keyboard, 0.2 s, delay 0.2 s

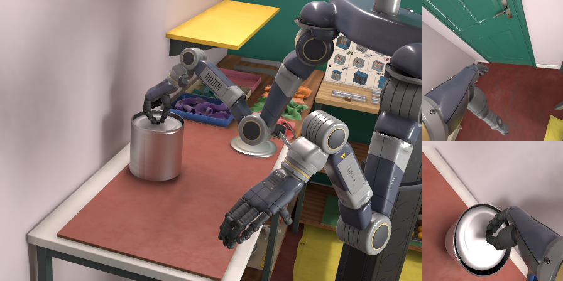R -109 714 1672, 6 100 7, -100 6 0, 11, tips 15 33 124, 24 59 126, 7 59 125, -10 43 56, -22 42 51. L 146 609 906, 0 100 0, 86 0 50, 96, tips 15 29 113, 21 -123 113, 4 -123 114, -13 -124 111, -29 -119 91. Base. Camera 910, 4 42 91, 100 -9 0

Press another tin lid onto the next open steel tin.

R> x11 thumb -1 -2 1 index 0 2 1 ring -1 0 1 little 0 -1 1
